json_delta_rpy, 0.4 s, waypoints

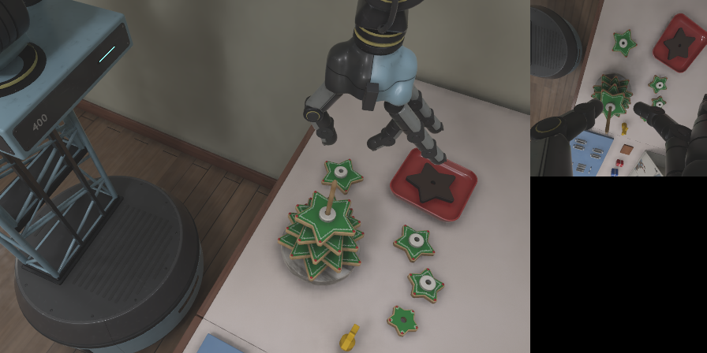R 703 71 260, 0 0 -100, 97 24 0, 46, tips 0 -36 176, 30 123 159, 0 34 178, -30 122 159. Camera 746 -380 759, -23 54 -81, 92 39 0

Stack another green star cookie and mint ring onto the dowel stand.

{"arm": {"position": {"x": -0.9, "y": 61.9, "z": -21.0}, "rotation": {"roll": 0.2, "pitch": -0.2, "yaw": 16.6}, "grip": 0.35, "thumb": {"thumb_x": 0.0, "thumb_y": -3.4, "thumb_z": 0.0}, "index": {"index_x": 0.0, "index_y": 2.4, "index_z": -2.0}, "middle": {"middle_x": 0.0, "middle_y": 2.6, "middle_z": 0.0}, "ring": {"ring_x": 0.0, "ring_y": 2.8, "ring_z": -2.7}}}
